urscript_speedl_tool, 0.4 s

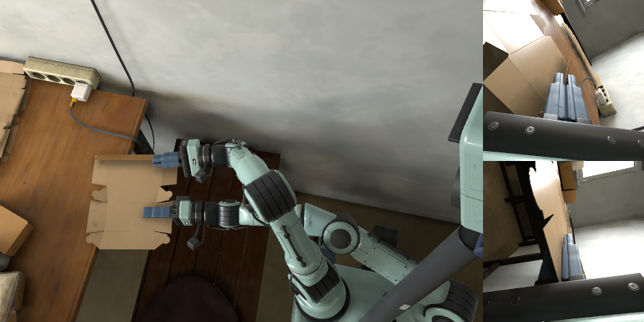R -274 1104 268, -100 0 1, 0 -100 0, 5. L -253 1077 412, -100 7 -5, -9 -73 68, 4. Camera 1103, -1 93 36, 100 2 0

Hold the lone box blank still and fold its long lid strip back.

speedl(in_tool([0.001, 0.001, 0.000, 0.00, 0.00, -0.01]), a=5) # right
rq_move(152) # right
speedl(in_tool([0.000, 0.001, 0.001, 0.00, 0.00, 0.00]), a=5) # left
rq_move(254) # left
